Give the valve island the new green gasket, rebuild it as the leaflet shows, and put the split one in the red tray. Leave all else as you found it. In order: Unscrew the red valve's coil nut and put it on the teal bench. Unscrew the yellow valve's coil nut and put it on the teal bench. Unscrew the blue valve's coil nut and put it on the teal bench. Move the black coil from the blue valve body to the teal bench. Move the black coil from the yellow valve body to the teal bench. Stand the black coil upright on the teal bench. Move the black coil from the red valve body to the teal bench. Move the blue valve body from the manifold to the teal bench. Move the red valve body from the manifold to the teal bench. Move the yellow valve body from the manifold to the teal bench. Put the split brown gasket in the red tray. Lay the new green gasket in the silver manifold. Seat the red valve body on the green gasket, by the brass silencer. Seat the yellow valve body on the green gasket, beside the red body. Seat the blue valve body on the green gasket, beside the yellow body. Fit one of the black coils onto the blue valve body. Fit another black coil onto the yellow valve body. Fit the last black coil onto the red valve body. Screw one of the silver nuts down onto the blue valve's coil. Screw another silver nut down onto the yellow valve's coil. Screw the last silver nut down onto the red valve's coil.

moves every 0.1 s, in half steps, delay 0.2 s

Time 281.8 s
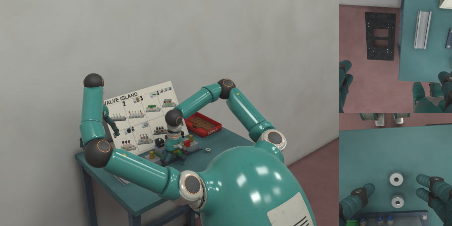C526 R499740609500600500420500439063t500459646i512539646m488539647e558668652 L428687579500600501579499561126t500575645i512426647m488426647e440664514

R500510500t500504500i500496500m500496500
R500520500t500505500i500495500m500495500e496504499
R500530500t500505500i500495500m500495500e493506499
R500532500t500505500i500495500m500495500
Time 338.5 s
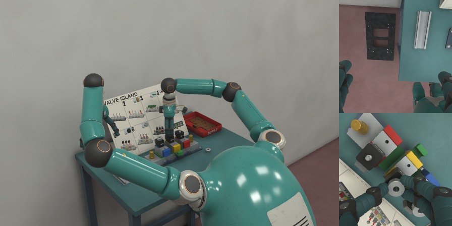C526 R495721651500600500485500401016t500482645i512515646m488516646e567676662 L428687579500600501579499561126t500575645i512426647m488426647e440664514

R498498499500612500500
R498498499500612500500e505480491
R498498499500612500500
R498498499500610500500
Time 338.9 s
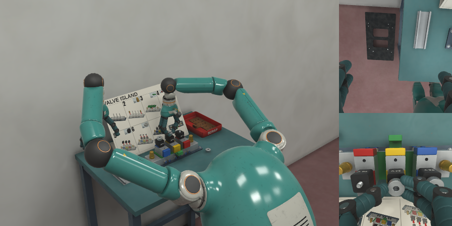C526 R495720651500600500416500445016t500482645i512515646m488516646e568672660 L428686579500600501579499561126t500575645i512426647m488426647e440664514

R498500499500610500500
R497498500500612500500
R499498502500612500500e501482490
R499500502500612500500
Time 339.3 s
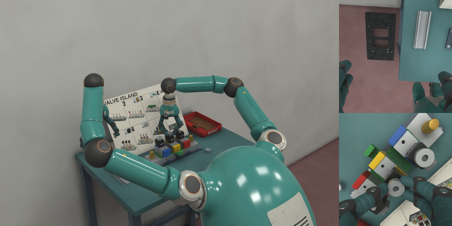C526 R495721651500600500403500525016t500482645i512515646m488516646e569669659 L428687579500600501579499561126t500575645i512426647m488426647e440664514

R499498502500612500500e502476486
R499498502500612500500
R500500500500612500500
R500498500500610500500
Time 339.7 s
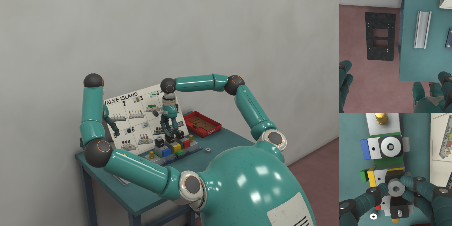C526 R495720651500600500454500589016t500482645i512515646m488516646e569665656 L428687579500600501579499561126t500575645i512426647m488426647e440664514

R500498500500610500500e498498499
R500498500500612500500
R502498501500604500500
R502500501500566500500
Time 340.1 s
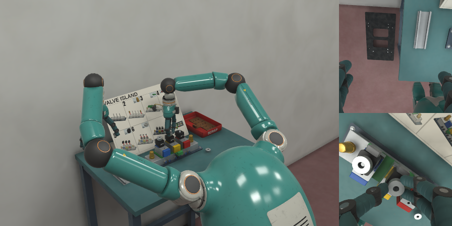C526 R495720651500600500544500590016t500482645i512515646m488516646e569663655 L428687579500600501579499561126t500575645i512426647m488426647e440664514

hold
hold
hold
R500498500498494499500t500508497i500495498m500495498
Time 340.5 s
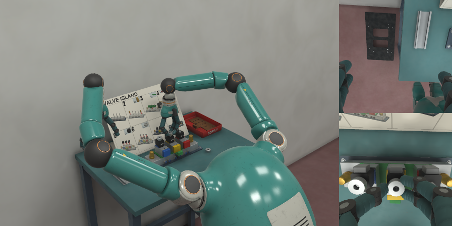C526 R495720651499600500575500566016t500482645i512515646m488516646e569662654 L428687579500600501579499561126t500575645i512426647m488426647e440664514

R500498500500484500500t500499500i500499500m500499500
R502498501500458500500t500498500i500501500m500501500
R500498500500430500500t500498500i500503500m500503500
R500500500500408500500t500498500i500503500m500504500e498514509
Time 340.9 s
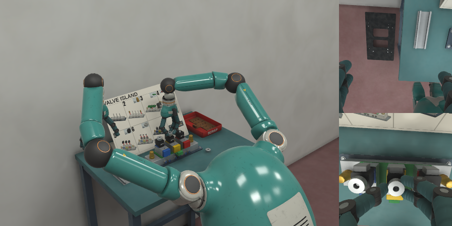C526 R495720651500600500569500573019t500480645i512516646m488516646e569663655 L428687579500600501579499561126t500575645i512426647m488426647e440664514

R500502500500394500500
R500500500502388501500
R500500500500388500500i500502500m500502500e499518510
R500500500500390500500i500503500
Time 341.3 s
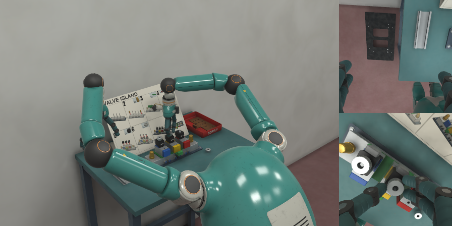C526 R495720651500600500505500600024t500478646i512519646m488520646e569667657 L428687579500600501579499561126t500575645i512426647m488426647e440664514

R500500500500390500500t500499500
R500502500500388500500e498516509
R500500500500388500500
R500500500500388500500m500501500
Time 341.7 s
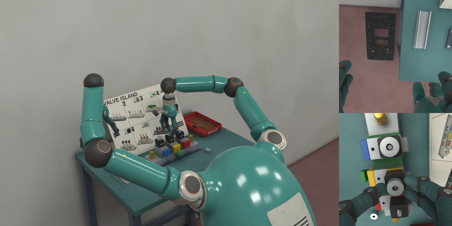C526 R495720651500600500437500578026t500478646i512521646m488521646e568670659 L428687579500600501579499561126t500575645i512426647m488426647e440664514

R500500500500388500500e496518507
R500502500500390500500
R500500500500390500500e500514506
R500500500500388500500
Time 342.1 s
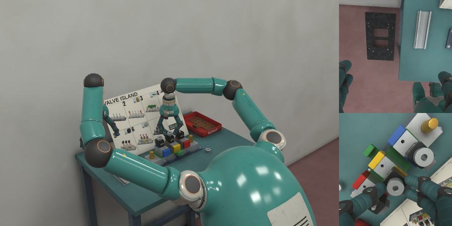C526 R495720651500600500400500495028t500477646i512522646m488522646e567675661 L428687579500600501579499561126t500575645i512426647m488426647e440664514

R500500500500388500500
R500502500500390500500e496514505
R500500500500390500500
R500498500500388500500
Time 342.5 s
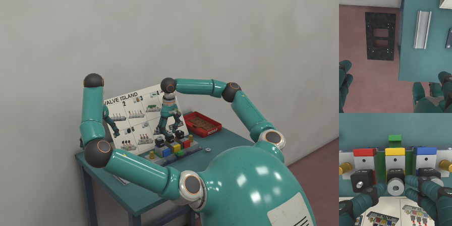C526 R495720651500600500429500430028t500477646i512522646m488522646e567678662 L428687579500600501579499561126t500575645i512426647m488426647e440664514

R500500500500388500500e497512503
R500502500502388501500
R500500500499388502500
R500500500500388500500e497512503
